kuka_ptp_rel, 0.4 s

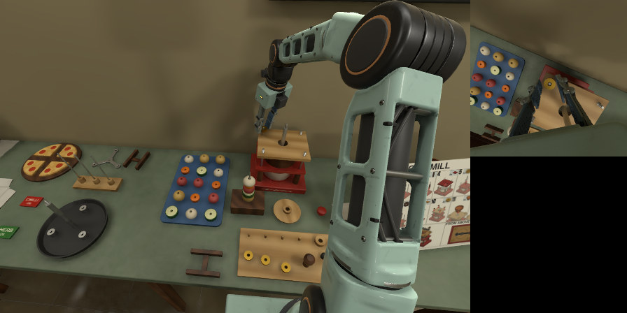R joints 10 38 24 80 -12 55 -23, 641 79 214, 16 10 -98, 60 -80 2, 36. Torso joints 449. Base. Head 4 46. Camera 0 140 707, 69 5 -72, 7 -100 0

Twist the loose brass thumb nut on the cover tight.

PTP_REL {A1 6.78, A2 6.87, A3 11.41, A4 -7.73, A5 -4.51, A6 9.84, A7 -36.20}
GRIP(20.6)
